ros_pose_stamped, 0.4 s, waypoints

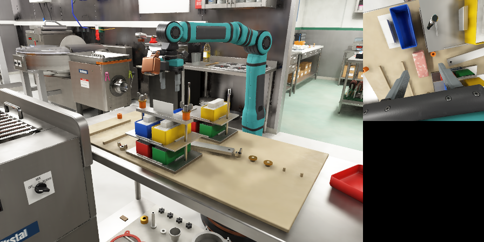R 540 -322 214, 0 1 -100, 27 96 0, 66. Base. Camera 1561 106 465, -88 -32 -34, -35 94 1
pose: {position: {x: 0.5401, y: -0.3217, z: 0.2137}, orientation: {x: -0.135, y: -0.991, z: -0.003, w: 0.002}}
gripper: {position: 0.0662}
base: {forward: 0.0000, left: 0.0000, turn_left: 0.000}

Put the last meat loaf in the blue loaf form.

pose: {position: {x: 0.5511, y: -0.3502, z: 0.1159}, orientation: {x: -0.134, y: -0.991, z: 0.000, w: 0.001}}
